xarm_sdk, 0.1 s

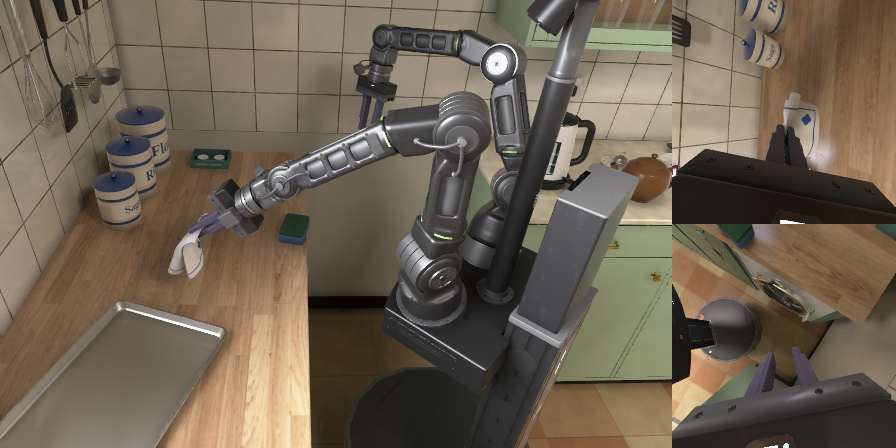R 530 -185 175, 2 18 -98, 100 -1 1, 30. L 479 468 154, 68 40 -62, -54 -31 -79, 4. Camera -315 967 824, 52 -63 -58, -75 -66 5
right.set_servo_cartesian([529.8, -184.8, 174.8, 179.2, -10.1, 89.4])
right.set_gripper_position(231)
left.set_servo_cartesian([478.6, 468.4, 154.3, -128.1, 0.2, -60.0])
left.set_gripper_position(31)

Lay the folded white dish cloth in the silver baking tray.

right.set_servo_cartesian([529.7, -184.9, 174.7, 179.2, -10.2, 89.4])
left.set_servo_cartesian([476.4, 479.3, 154.5, -128.2, 0.3, -60.3])
left.set_gripper_position(0)
